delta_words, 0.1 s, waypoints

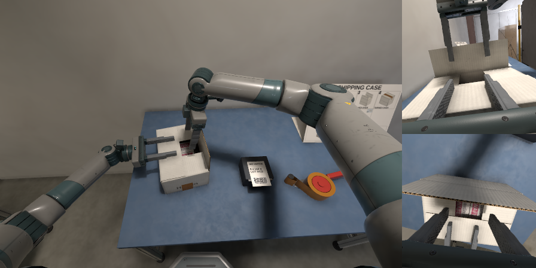R -45 575 464, -18 98 -4, 22 0 -98, 91. L -122 627 456, 98 2 22, 22 0 -98, 70. Base. Head 0 50. Camera 1544, 0 77 64, 100 0 0

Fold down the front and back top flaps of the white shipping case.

R right 10 up 40 away 10 tipnear 1 cw 1 tipleft 1 close 31 L down 6 tipleft 1 open 1 B500499500 E499500
